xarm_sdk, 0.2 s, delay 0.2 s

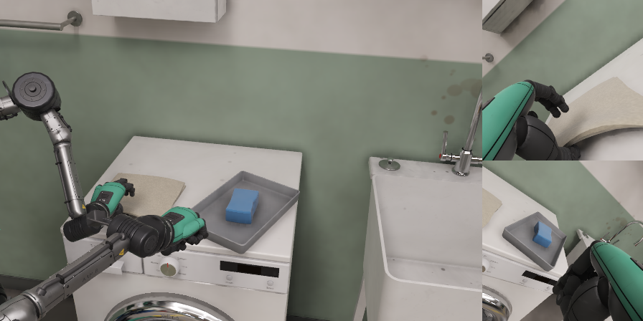R 458 -303 153, 31 16 -94, 83 44 35, 0, tips 21 44 80, 18 45 124, 6 44 74, -10 40 66, -23 39 60. L 485 60 35, 47 47 -75, -53 -52 -67, 48, tips 15 -16 125, 24 -78 125, 6 -79 125, -10 -40 66, -22 -39 59. Camera 83 -991 788, 52 70 -49, 81 -58 3
right.set_servo_cartesian([457.7, -302.8, 153.1, 159.3, 0.2, 118.0])
right.set_gripper_position(0)
right.move_thumb(21.0, 43.7, 80.3)
right.move_index(17.8, 45.1, 123.5)
right.move_middle(6.4, 43.8, 74.4)
right.move_ring(-10.1, 40.0, 66.2)
right.move_little(-22.7, 38.8, 59.8)
left.set_servo_cartesian([485.5, 59.5, 34.9, -138.2, 0.0, -45.3])
left.set_gripper_position(425)
left.move_thumb(15.0, -15.6, 124.7)
left.move_index(23.7, -78.4, 124.9)
left.move_middle(6.4, -78.8, 125.0)
left.move_ring(-9.7, -40.5, 66.0)
left.move_little(-21.5, -39.3, 59.3)

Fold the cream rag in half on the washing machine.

right.move_thumb(21.2, 44.4, 80.3)
right.move_index(17.4, 47.3, 124.0)
right.move_middle(6.4, 43.5, 74.8)
right.move_ring(-10.0, 39.9, 66.5)
right.move_little(-22.4, 38.6, 60.4)
left.set_servo_cartesian([456.7, 36.7, 48.6, -146.0, 0.2, -46.3])
left.set_gripper_position(431)
left.move_thumb(15.0, -14.8, 123.9)
left.move_index(23.1, -79.3, 124.9)
left.move_middle(6.5, -78.9, 124.9)
left.move_ring(-9.7, -40.6, 65.5)
left.move_little(-21.3, -39.3, 59.3)
